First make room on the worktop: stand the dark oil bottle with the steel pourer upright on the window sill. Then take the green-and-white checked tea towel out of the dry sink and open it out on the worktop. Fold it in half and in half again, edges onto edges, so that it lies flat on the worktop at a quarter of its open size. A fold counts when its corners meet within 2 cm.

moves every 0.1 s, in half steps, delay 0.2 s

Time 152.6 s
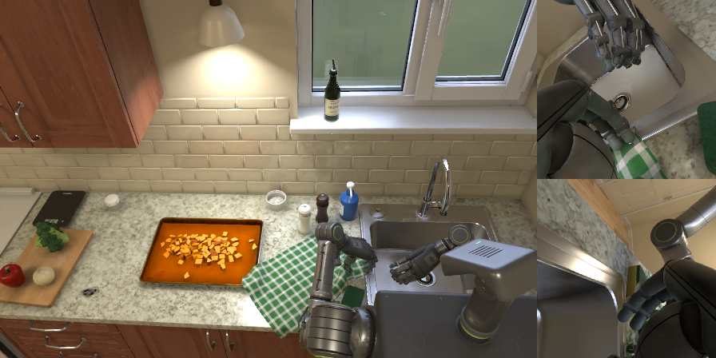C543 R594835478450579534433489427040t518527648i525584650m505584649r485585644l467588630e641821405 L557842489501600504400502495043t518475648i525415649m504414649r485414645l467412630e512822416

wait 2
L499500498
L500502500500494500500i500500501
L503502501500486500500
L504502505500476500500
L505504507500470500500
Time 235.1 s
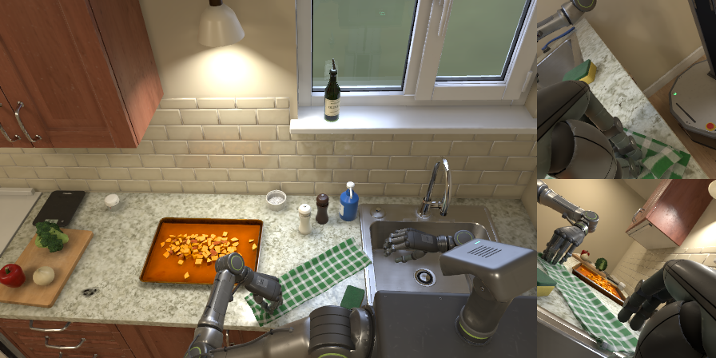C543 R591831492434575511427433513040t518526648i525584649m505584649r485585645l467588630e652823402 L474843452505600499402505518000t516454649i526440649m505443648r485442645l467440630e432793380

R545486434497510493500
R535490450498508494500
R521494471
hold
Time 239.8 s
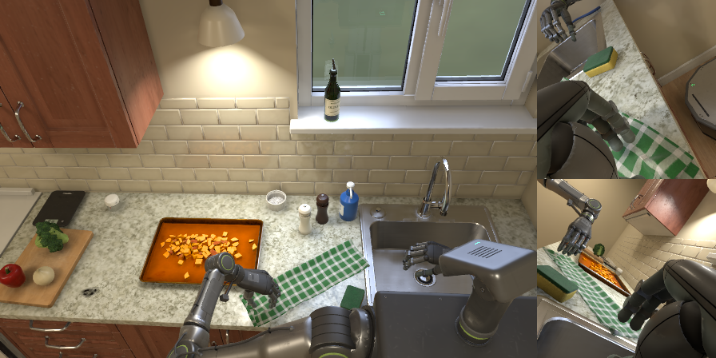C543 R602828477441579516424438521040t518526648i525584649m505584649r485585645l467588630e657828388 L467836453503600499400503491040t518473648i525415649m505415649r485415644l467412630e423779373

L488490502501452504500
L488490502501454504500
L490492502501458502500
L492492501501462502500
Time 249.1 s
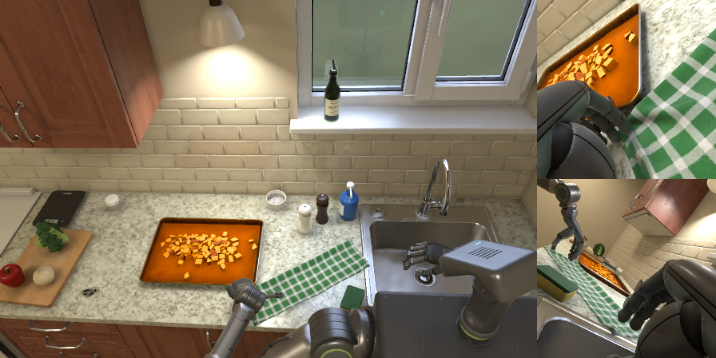C543 R602828477441579516424438521040t518526648i525584649m505584649r485585645l467588630e657828388 L454843458492600500531502405070t518489648i525400649m505402649r485401644l467399630e432792353

L504466499500508500500t500491499i500505500m500504500r500504500l500503500
L507464497500518500500t500493499i500505500m500505500r500504500l500504500
L509472496500530500500t500494500i500505500m500505500r500505500l500505500
L509480496499534498500t500502501i500502500m500501500r500501500l500501500
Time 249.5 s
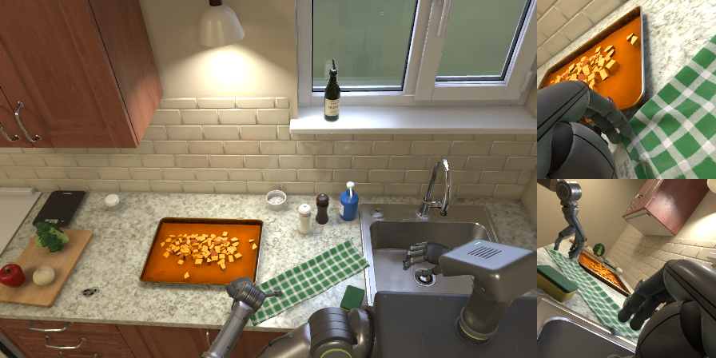C543 R602828477441579516424438521040t518526648i525584649m505584649r485585645l467588630e657828388 L454839458493600500529502404054t518477647i525405649m505406649r485407644l467405630e428788354

L507488497t500500501i500503500m500502501r500503500l500502500
Lt500499500i500505500m500504500r500505500l500504500
hold
Li500505500m500505500l500503500
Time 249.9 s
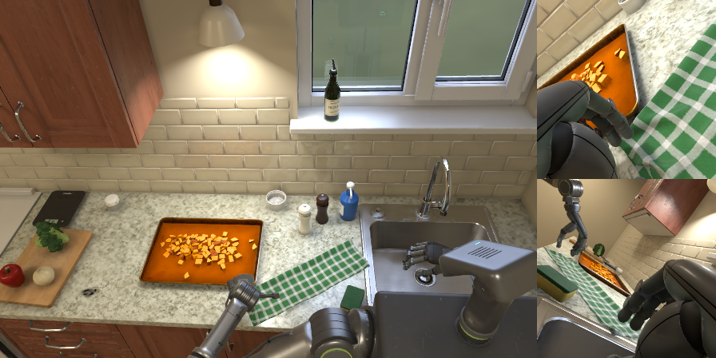C543 R602828477441579516424438521040t518526648i525584649m505584649r485585645l467588630e657828388 L455836457493600500513501401048t518475648i525410649m505409649r485411644l467408630e423781354

Lt500497500i500501500m500501500
L501498497500502500500t500499500i500502500m500501500r500502500l500502500
L503498497500508500500t500502500i501500500l500502500
L505498496500516500500t500498500i500503500m500502500
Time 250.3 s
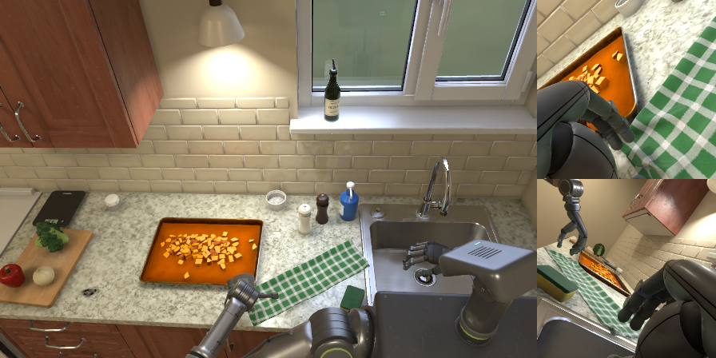C543 R602828477441579516424438521040t518526648i525584649m505584649r485585645l467588630e657828388 L455836458493600500513501401040t518472648i525414649m505414649r485415644l467412630e423780354

L505496496499524498500t499500500i500501500m500501500
L507496495499532498500t500501500m500499500
L507498495499540498500t500497500i500502500m500501500
L509498495499544498500t500500501i500501500m500501500
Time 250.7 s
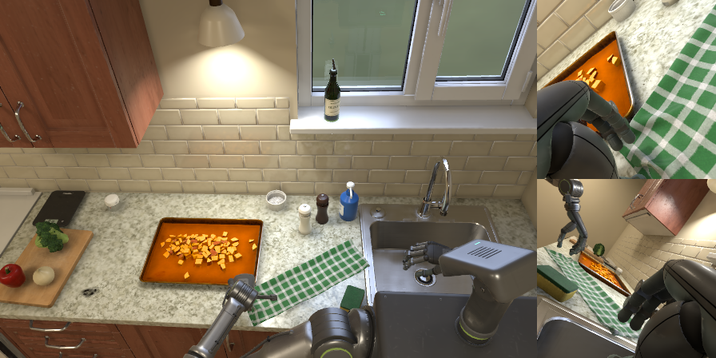C543 R602828477441579516424438521040t518526648i525584649m505584649r485585645l467588630e657828388 L455836457494600501503501400038t518472648i525416649m505415649r485417644l467414630e421777353

L509498495500546496500t500499500m500500501
L509496495500546496500m500502500
L509496496500546496500m500502500
L509496496499546496500
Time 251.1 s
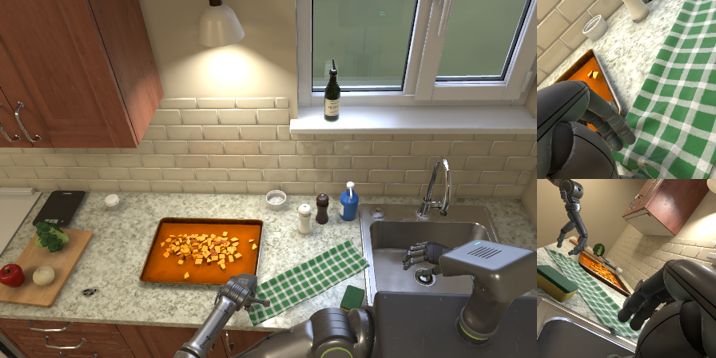C543 R602828477441579516424438521040t518526648i525584649m505584649r485585645l467588630e657828388 L457837457495600501478500402037t518472648i525417649m505415649r485417644l467414630e418770354

L509496496499546496500
L509496496499548496500
L509496495500548496500
L509496495500548496500
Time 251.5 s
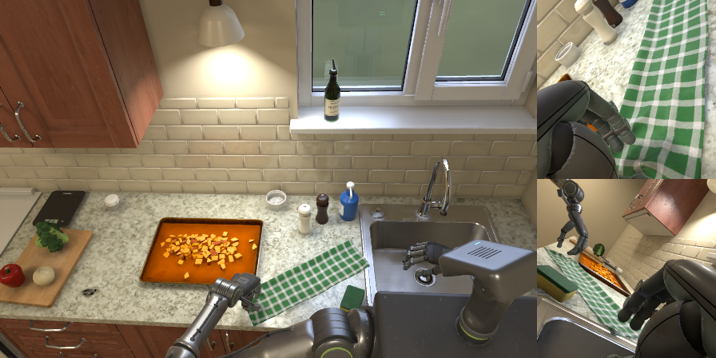C543 R602828477441579516424438521040t518526648i525584649m505584649r485585645l467588630e657828388 L458836456497600502453500412036t518471648i525417649m505417649r485417644l467414630e416767356

L509496495500546496500
L509496496499546498500
L509496496499546498500
L509498496499546498500
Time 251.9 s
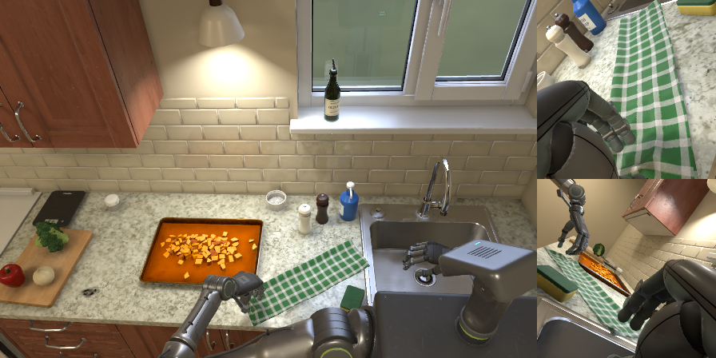C543 R602828477441579516424438521040t518526648i525584649m505584649r485585645l467588630e657828388 L459836456500600502431502428036t518471648i525417649m505417649r485417644l467414630e416767359

L509500496499542496500
L507506497499534496500
L506512498499524498500
L503516497500514500500
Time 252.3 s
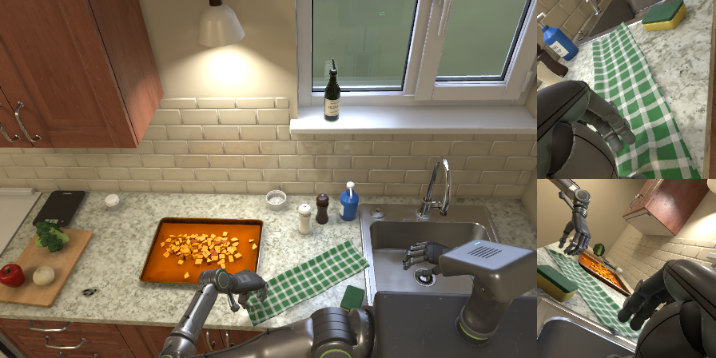C543 R602828477441579516424439521040t518526648i525584649m505584649r485585645l467588630e657828388 L461836456502600502415502448036t518471648i525417649m505417649r485417644l467414630e418771364

hold
hold
hold
hold
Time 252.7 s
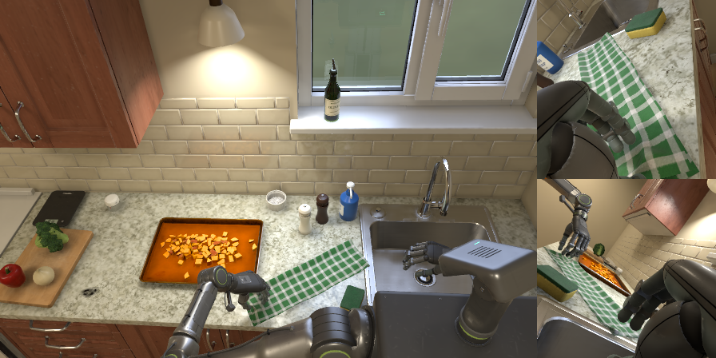C543 R602828477441579516424439521040t518526648i525584649m505584649r485585645l467588630e657828388 L461839456502600501411503455036t518471648i525417649m505417649r485417644l467414630e419774365

L504500499
L504504499
L504508500
L504510499
L504512499
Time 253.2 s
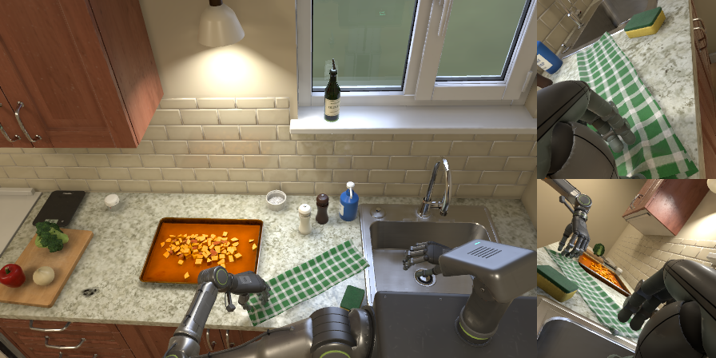C543 R602828477441579516424438521040t518526648i525584649m505584649r485585645l467588630e657828388 L461840456502600501411503455036t518471648i525417649m505417649r485417644l467414630e420776365

L501512497
L502512499
L502512499
L504512499
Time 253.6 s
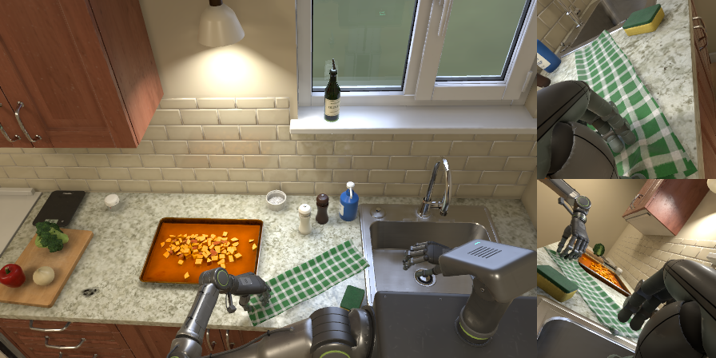C543 R602828477441579516424438521040t518526648i525584649m505584649r485585645l467588630e657828388 L461842456502600501411503455036t518471648i525417649m505417649r485417644l467414630e421778365

L501512497
L501498497
hold
hold
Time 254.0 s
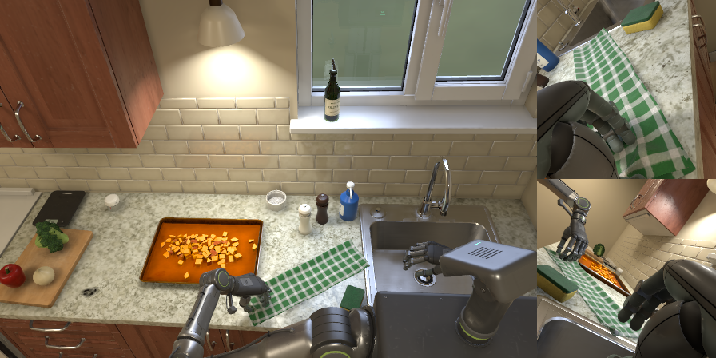C543 R602828476441579516424438521040t518526648i525584649m505584649r485585645l467588630e657828388 L462843456502600501411502455037t517472648i525418649m505418649r485417644l467414630e422779365

Lt500499501
hold
hold
hold
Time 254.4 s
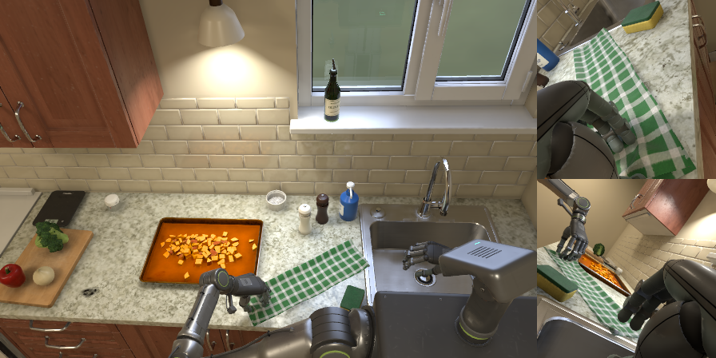C543 R602828477441579516424438521040t518526648i525584649m505584649r485585645l467588630e657828388 L461843456502600501411502455036t518471648i525417649m505417649r485417644l467414630e422779365

Lt500495500i500503500m500503500r500503500l500503500
Lt500493499i500505500m500505500r500504500l500505500
Lt500493499i500505500m500505500r500504500l500505500
Lt500494500i500505500m500505500r500504500l500505500
L502502499i500505500m500505500r500504500l500505500
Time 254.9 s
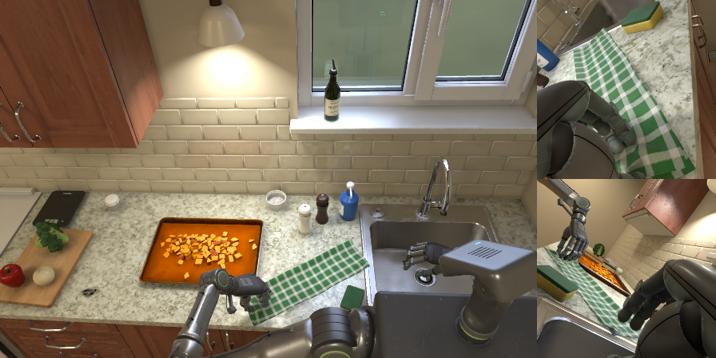C543 R602828477441579516424438521040t518526648i525584649m505584649r485585645l467588630e657828388 L461843456502600501411502455028t518467648i525421649m505421649r485420644l467418630e422779365

Lt500496500i500505500m500505500r500504500l500505500
L501502497t500494500i500505500m500505500r500504500l500506500
Li500505500m500505500r500504500l500506500
Lt500494500i500506500m500505500r500504500l500506500
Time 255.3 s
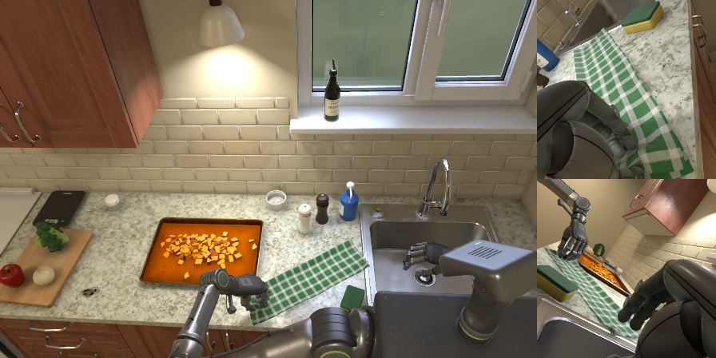C543 R602828477441579516424438521040t518526648i525584649m505584649r485585645l467588630e657828388 L461843456502600501411502455018t518463648i525427649m505427649r485425644l467424630e422779365

Lt500493500i500506500m500505500r500504500l500506500
L504500499t500493500i500506500m500505500r500504500l501506500
Lt501493499i500507500m500505500r500504500l501506500
Lt501492499i500507499m500506500r500504500l500506500
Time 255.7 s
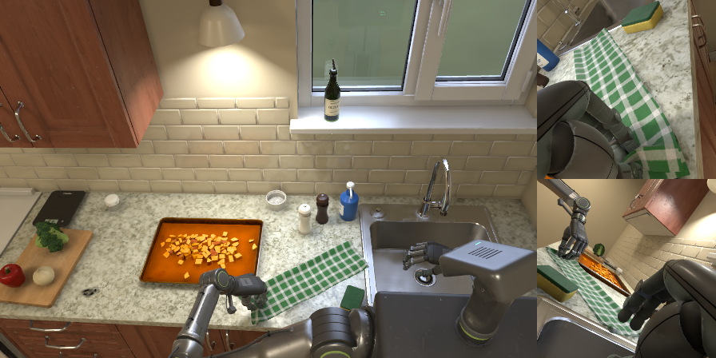C543 R602828477441579516424438521040t518526648i525584649m505584649r485585645l467588630e657828388 L461843456502600501411502455005t517456649i525433650m505433649r485430644l467432630e422779365

L501502497t501492499i500508498m500506499r500505500l500505500
Lt500497499i500504499m500506499r500505500
Lt501492497i499506498m500502499r500506500
Lt501487496i499509497m500502498r500506500
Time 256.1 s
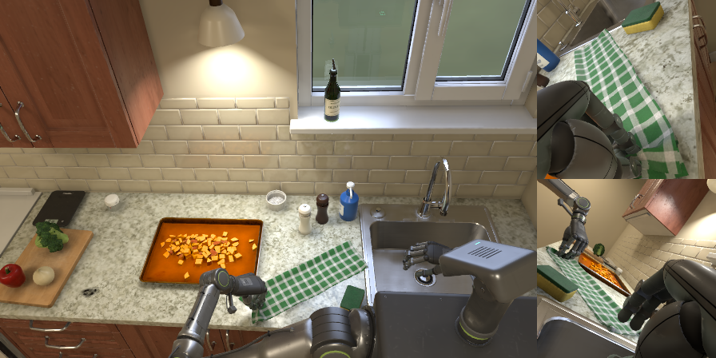C543 R602828477441579516424438521040t518526648i525584649m505584649r485585645l467588630e657828388 L462843456502600501411502455000t518453650i526437650m505439650r485435645l467439630e422779365

Lt501485495i499509497m500502498
L501500497
Lr500501500
Lm501503499
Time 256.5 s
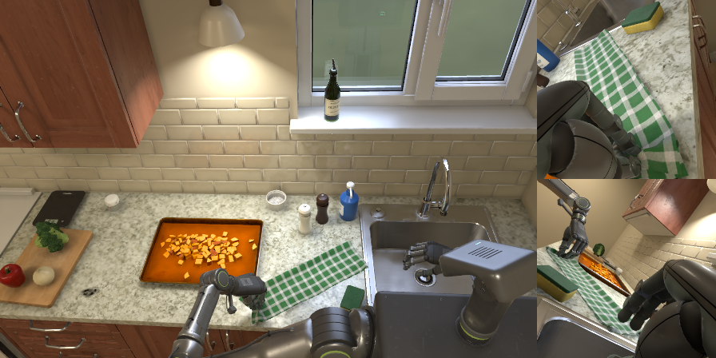C543 R602828477441579516424438521040t518526648i525584649m505584649r485585645l467588630e657828388 L462843456502600501411502455000t517453649i526437650m504440649r485442645l467440630e422779365

L501500497
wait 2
L501484497
L501466497500498500500
L501442497499496503500
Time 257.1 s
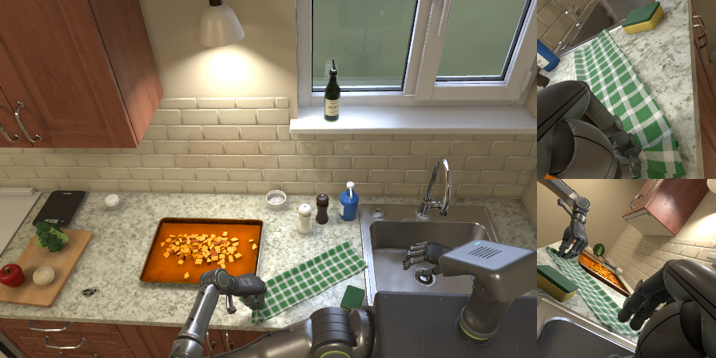C543 R602828477441579516424438521040t518526648i525584649m505584649r485585645l467588630e657828388 L461842456502600501411502455000t517453649i526437650m505440649r485442645l467440630e422778365

L501424497499494503500
L503414497499494503500
L503414497499494503500
L503426497
